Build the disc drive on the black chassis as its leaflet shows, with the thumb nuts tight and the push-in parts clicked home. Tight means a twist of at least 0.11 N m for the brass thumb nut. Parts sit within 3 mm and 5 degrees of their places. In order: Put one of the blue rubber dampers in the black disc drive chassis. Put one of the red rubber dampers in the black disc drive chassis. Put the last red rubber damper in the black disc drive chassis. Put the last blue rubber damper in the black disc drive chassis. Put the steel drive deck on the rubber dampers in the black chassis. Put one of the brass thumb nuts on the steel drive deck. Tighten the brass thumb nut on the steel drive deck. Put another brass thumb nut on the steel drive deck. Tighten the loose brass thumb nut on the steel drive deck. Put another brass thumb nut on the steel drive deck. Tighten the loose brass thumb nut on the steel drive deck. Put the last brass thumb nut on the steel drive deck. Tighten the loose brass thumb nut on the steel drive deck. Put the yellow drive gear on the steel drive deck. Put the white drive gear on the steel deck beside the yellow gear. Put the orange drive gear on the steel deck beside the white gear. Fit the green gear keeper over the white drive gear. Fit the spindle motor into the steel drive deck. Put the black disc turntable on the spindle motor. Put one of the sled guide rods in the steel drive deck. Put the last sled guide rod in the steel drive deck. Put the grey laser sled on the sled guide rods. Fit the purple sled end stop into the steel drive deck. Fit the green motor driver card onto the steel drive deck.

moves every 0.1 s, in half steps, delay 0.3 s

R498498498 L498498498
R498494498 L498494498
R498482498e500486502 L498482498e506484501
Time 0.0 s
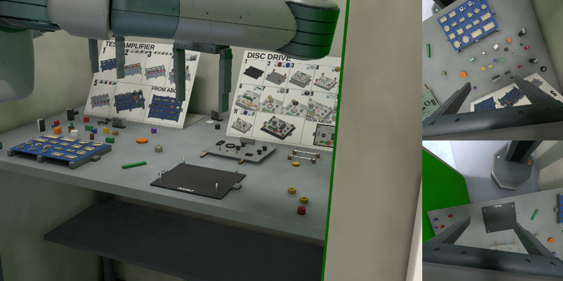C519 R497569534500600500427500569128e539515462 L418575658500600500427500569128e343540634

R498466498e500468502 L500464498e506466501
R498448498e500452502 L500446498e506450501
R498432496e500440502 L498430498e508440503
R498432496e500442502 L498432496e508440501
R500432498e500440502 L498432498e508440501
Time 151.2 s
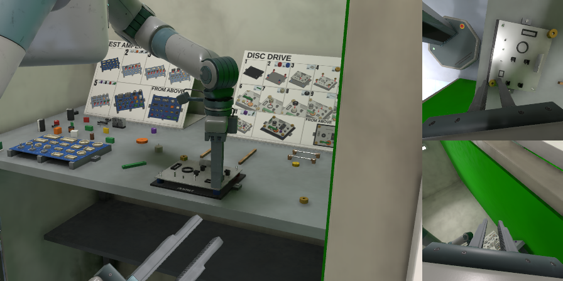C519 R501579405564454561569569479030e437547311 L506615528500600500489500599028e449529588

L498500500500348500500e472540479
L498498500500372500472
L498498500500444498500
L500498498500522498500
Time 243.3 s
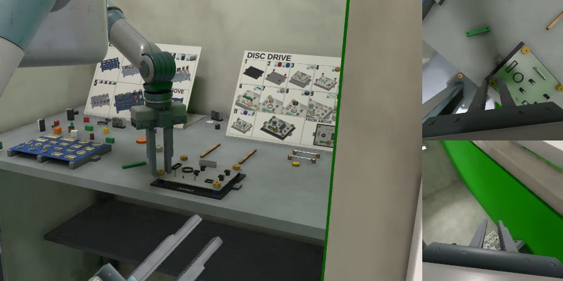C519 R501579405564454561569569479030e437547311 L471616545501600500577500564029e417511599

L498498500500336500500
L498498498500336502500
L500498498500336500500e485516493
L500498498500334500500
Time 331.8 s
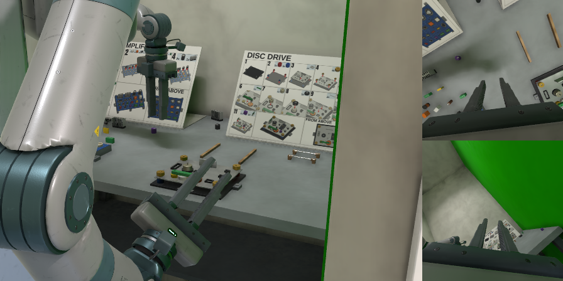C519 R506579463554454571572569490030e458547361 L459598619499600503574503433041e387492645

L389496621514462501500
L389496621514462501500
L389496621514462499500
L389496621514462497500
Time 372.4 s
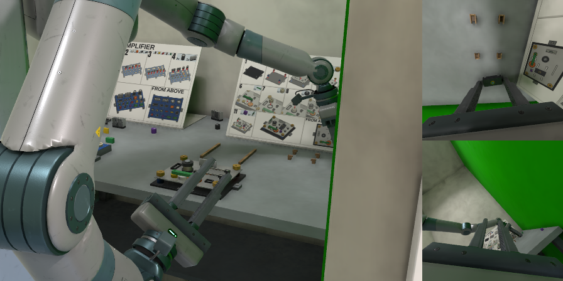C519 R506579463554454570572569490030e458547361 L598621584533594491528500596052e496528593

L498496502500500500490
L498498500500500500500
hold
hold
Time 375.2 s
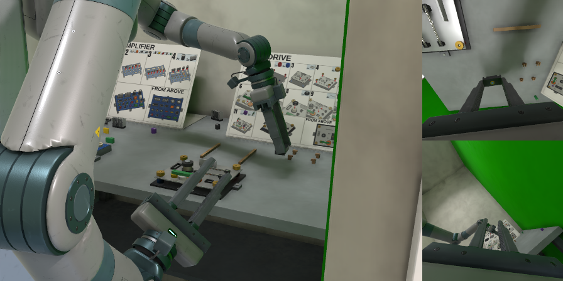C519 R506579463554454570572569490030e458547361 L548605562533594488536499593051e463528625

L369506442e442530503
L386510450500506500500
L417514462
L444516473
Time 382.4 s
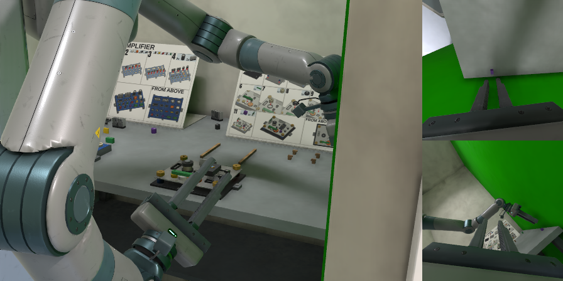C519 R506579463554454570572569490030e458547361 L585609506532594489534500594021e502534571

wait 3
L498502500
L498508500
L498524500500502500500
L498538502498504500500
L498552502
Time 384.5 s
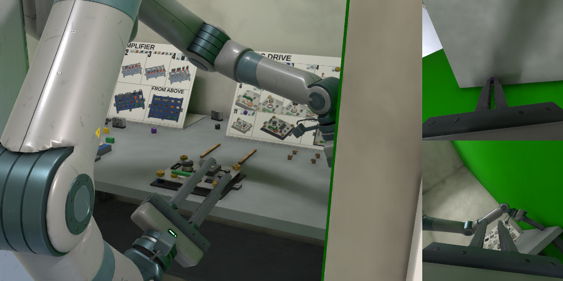C519 R506579463554454570572569490030e458547361 L586621506532594487535501594009e500539567

L496490502
L496480502
L496466502
L496456502e511480517
L488450505
L475450510
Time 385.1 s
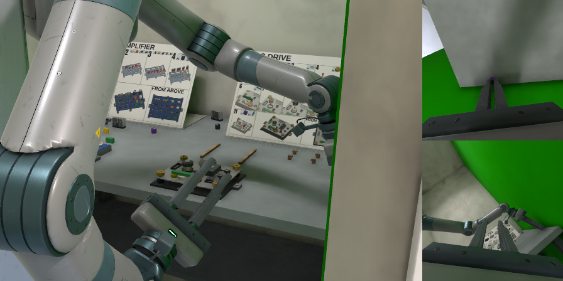C519 R506579463554454570572569490030e458547361 L586619506532594487535501594009e500539568

L450458520
L423468531500500500500
L392482543
L373492549
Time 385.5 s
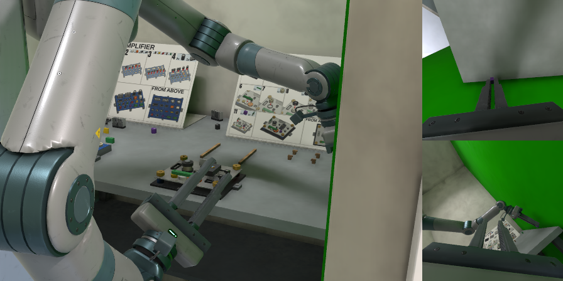C519 R506579463554454570572569490030e458547361 L583611507532594488535500594009e500536573

L367500550502500500500e425524594
L375508549e428520582
L398520539
L425528529
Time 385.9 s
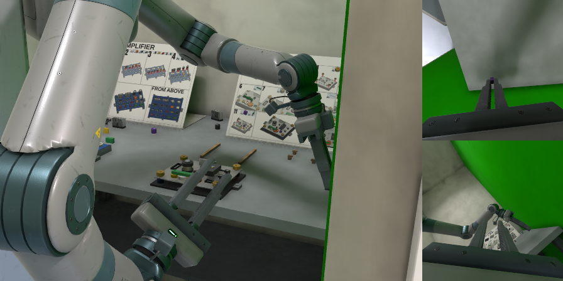C519 R506579463554454570572569490030e458547361 L568609513533594488535500594009e493539584

L454536516
L475538508
L490532503
L494526501
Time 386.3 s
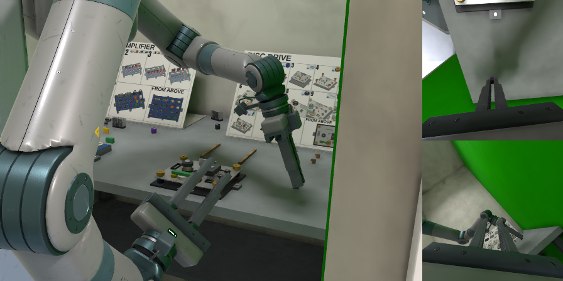C519 R506579463554454570572569490030e458547361 L553612519532594489535499594009e482542595

hold
hold
hold
hold
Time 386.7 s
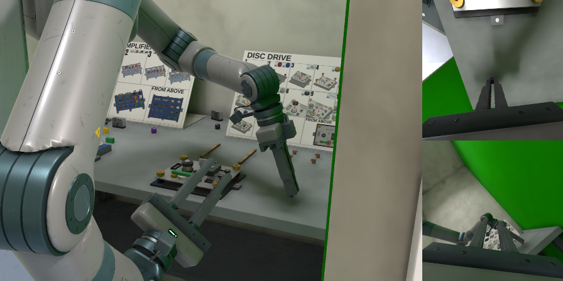C519 R506579463554454570572569490030e458547361 L551617519532594489535499594009e479545595

L498502502
L498506500
L498510500498500500500
L500512500
L500514500
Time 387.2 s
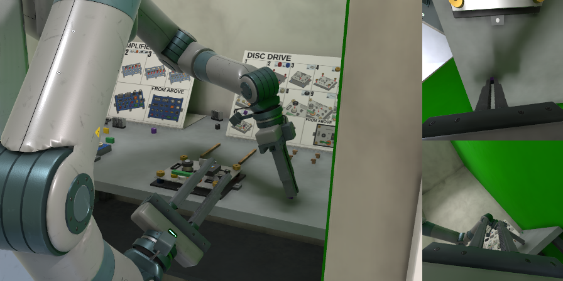C519 R506579463554454570572569490030e458547361 L551618520532594489535499594009e479545595

L500512502
L498506500
hold
hold
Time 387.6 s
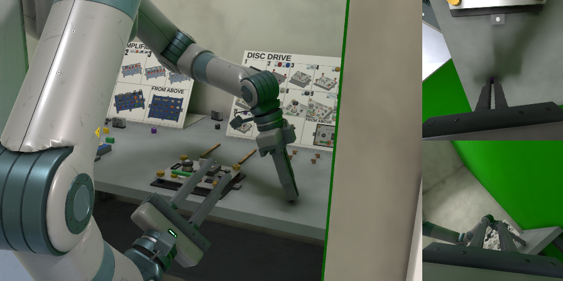C519 R506579463554454570572569490030e458547361 L551621519532594488535500594009e478546595

L496502500500500500514
L496502500500500500504
L498500500
hold
L498494502
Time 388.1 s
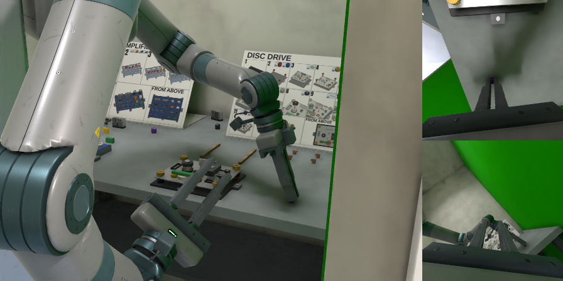C519 R506579463554454570572569490030e458547361 L551621519532594488535500594022e478546594

L498486502
L498474502
L498458500500502500500
L498446500504510500500
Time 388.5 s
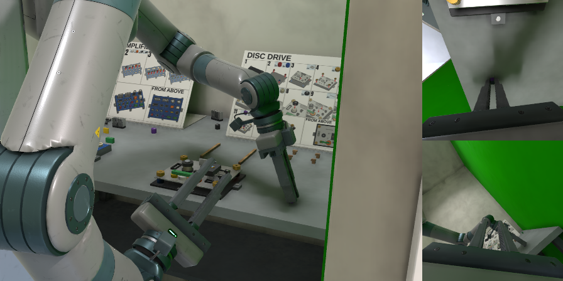C519 R506579463554454570572569490030e458547361 L551621519532594488535500594013e478546594

L498440502510522501500e535456517
L496444502516542503512
L494454501526566506500
L494468501531588511500
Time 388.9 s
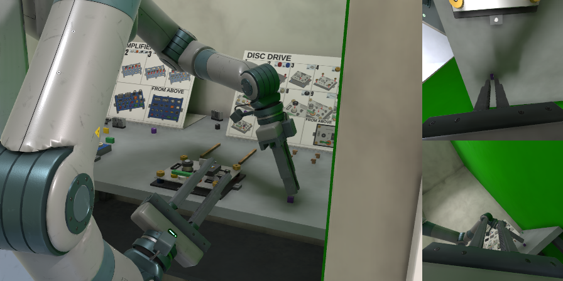C519 R506579463554454570572569490030e458547361 L551614519532594488539499592013e481543596

L494480501535606513500
L494492503533616515500
L494496503531622517500
L492498503526620518500
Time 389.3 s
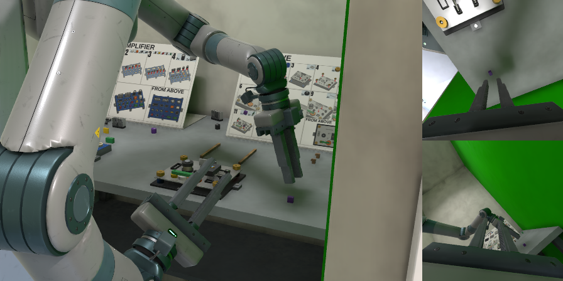C519 R506579463554454570572569490030e458547360 L551608519523597491573489568025e491531597

L494498503522616520500
L494502503517604518500
L496504504513586515500e537460467
L494504501507562511500
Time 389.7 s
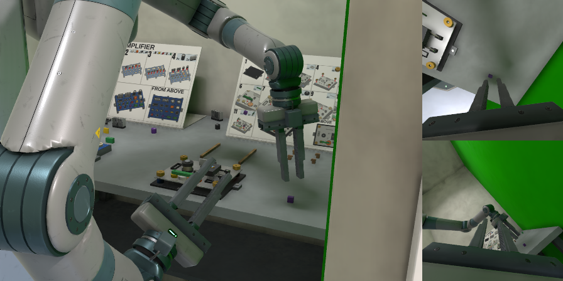C519 R506579463554454570572569490030e458547361 L550608520509599496599491508025e501520593

L496502502505538507500
L496502500502520504500
hold
hold
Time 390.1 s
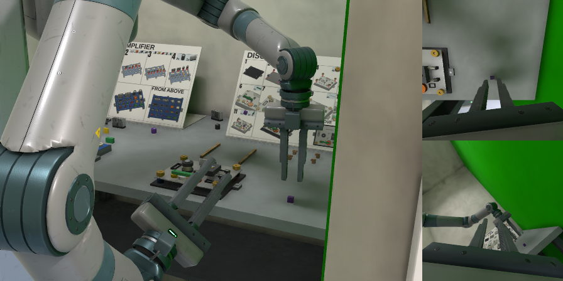C519 R506579463554454570572569490030e458547361 L550609520502600499595498470025e505515589

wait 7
L496502502
L496508502
L496524502500498500500
L496540502
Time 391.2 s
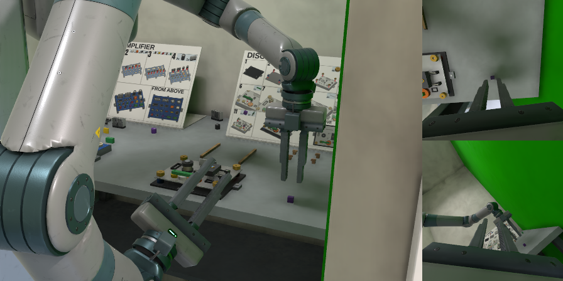C519 R506579463554454570572569490030e458547361 L550609520500600500594500465025e506514588

L498552502
L498554502500498500500
L500544502
L496530500
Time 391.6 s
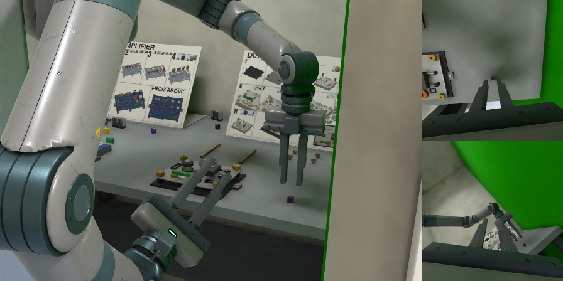C519 R506579463554454570572569490030e458547361 L549612520500600500594500465025e506516588

L498514500
hold
hold
hold
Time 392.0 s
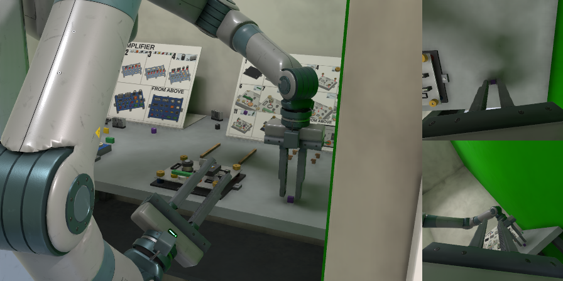C519 R506579463554454570572569490030e458547361 L549620520500600500594500466025e504521585

L498498502500500500475
hold
hold
hold
hold
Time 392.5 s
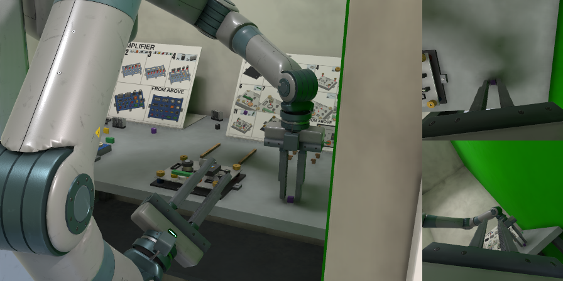C519 R506579463554454570572569490030e458547361 L549621520500600500594500466013e504521585

hold
L498490500
L498480500
L496462500
L494448501
L484438505
L469436509500502500500e503460532
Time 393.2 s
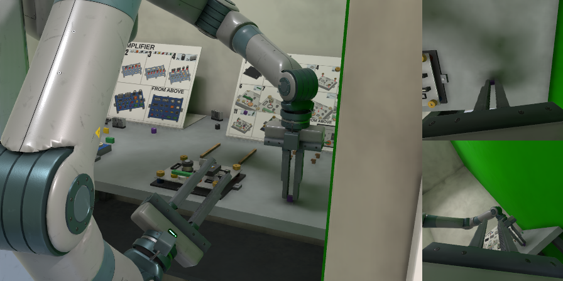C519 R506579463554454570572569490030e458547361 L549619520500600500594500466013e505520586

L438442515500504500500
L411450524500506500500
L379468529500506502500
L360480536500508502500
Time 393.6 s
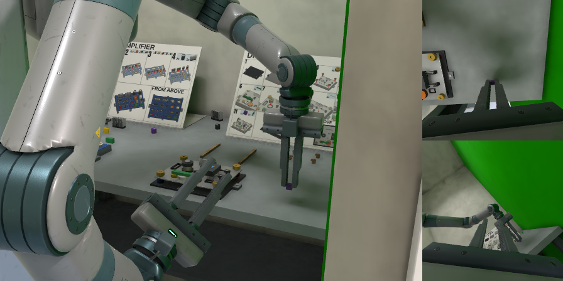C519 R506579463554454570572569490030e458547361 L547610521500600500594500466013e505515591

L346492538500508502500
L344498540500508502500
L352504537500508502500
L369508532
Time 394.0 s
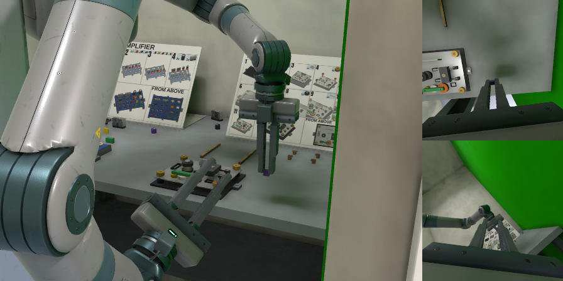C519 R506579463554454570572569490030e458547361 L532605524501600500593499463013e500513599

L397512525500506502500
L426514518
L457512510
L477510506
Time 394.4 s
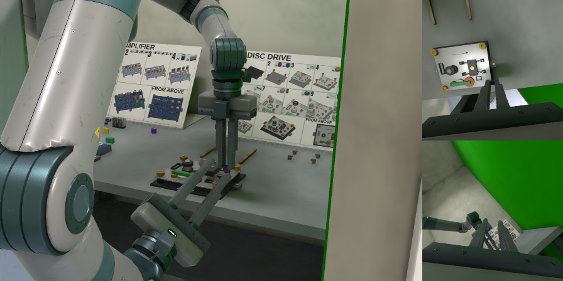C519 R506579463554454570572569490030e458547361 L507606531501600500591499459013e489516612

hold
hold
hold
hold
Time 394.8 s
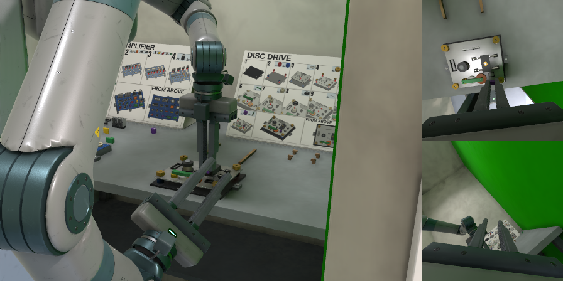C519 R506579463554454570572569490030e458547361 L500608533500600500591500457013e486518613

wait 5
L498498502
L499500506
L503500510
L505500514
L505500514500500498500
L505502512
